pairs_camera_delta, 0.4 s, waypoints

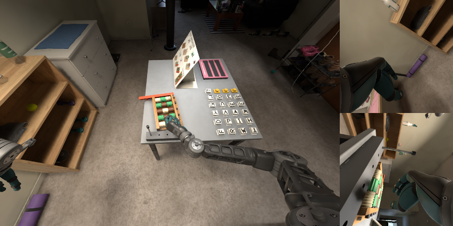R 21 34 674, 3 -59 81, -95 -26 -15, 23, tips 15 28 124, 24 66 125, 6 66 125, -10 41 66. L -604 282 425, 2 88 47, 100 -5 5, 21, tips 15 -21 124, 15 -72 125, 7 -44 74, -10 -41 66. Base. Head -20 57. Camera 695, 0 -54 -84

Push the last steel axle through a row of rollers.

R: position x=-100 y=+97 z=-48 rotation rx=+19.7 ry=+0.8 rz=-20.9 grip=+1 thumb thumb_x=+0 thumb_y=+0 thumb_z=+0 index index_x=+0 index_y=-1 index_z=+0 middle middle_x=+0 middle_y=-1 middle_z=+0 ring ring_x=+0 ring_y=+0 ring_z=+0 | L: position x=+0 y=+0 z=+0 grip=-1 thumb thumb_x=+0 thumb_y=+0 thumb_z=+0 index index_x=+0 index_y=+0 index_z=+0 middle middle_x=+0 middle_y=+0 middle_z=+0 ring ring_x=+0 ring_y=+0 ring_z=+0 | head pan=+0.1 tilt=+0.0
